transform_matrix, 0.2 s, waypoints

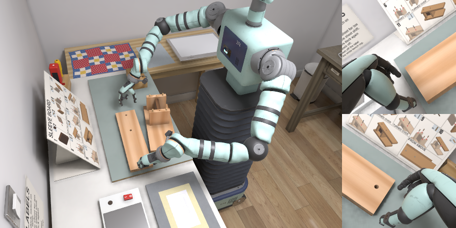R 527 -155 931, -6 27 -96, 100 -3 -7, 39, tips 13 3 105, 13 73 105, 5 36 63. L 544 241 930, -1 -27 -96, -100 4 0, 32, tips 13 -8 104, 13 -69 105, 5 -37 63. Base. Camera 721 860 1867, -28 -65 -70, -93 35 5
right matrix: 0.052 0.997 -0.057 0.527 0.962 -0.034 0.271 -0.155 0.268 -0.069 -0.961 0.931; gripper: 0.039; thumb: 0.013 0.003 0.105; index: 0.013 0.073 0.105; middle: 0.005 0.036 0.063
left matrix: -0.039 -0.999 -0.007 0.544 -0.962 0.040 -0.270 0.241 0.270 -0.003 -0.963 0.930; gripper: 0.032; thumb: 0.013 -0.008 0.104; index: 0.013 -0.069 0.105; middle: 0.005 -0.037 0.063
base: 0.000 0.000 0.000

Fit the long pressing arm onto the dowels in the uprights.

right matrix: 0.051 0.997 -0.056 0.528 0.962 -0.034 0.270 -0.153 0.267 -0.068 -0.961 0.921; gripper: 0.024; thumb: 0.013 0.014 0.105; index: 0.013 0.061 0.105
left matrix: -0.038 -0.999 -0.007 0.544 -0.962 0.039 -0.270 0.240 0.270 -0.004 -0.963 0.919; gripper: 0.024; thumb: 0.013 -0.011 0.104; index: 0.013 -0.068 0.105; middle: 0.005 -0.037 0.062
base: 0.000 0.000 -0.001
